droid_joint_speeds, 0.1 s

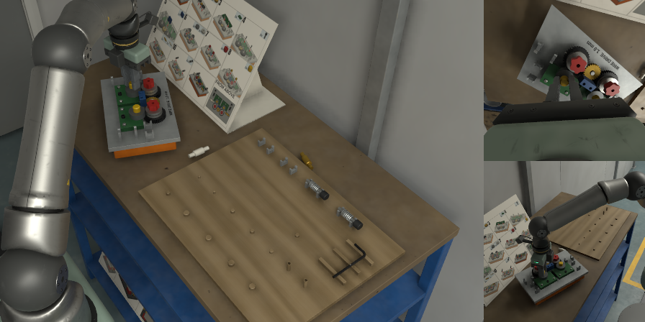R joints -45 45 2 69 -1 66 31, 486 462 95, 1 1 -100, 27 -96 -1, 17. Torso joints 510. Base. Camera -39 -680 1040, 43 56 -71, 80 -61 0

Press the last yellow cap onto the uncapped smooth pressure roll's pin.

[0.00, 0.03, 0.00, 0.02, 0.00, -0.04, 0.00, 0.92, 0.000, 0.000, 0.000, 0.00]
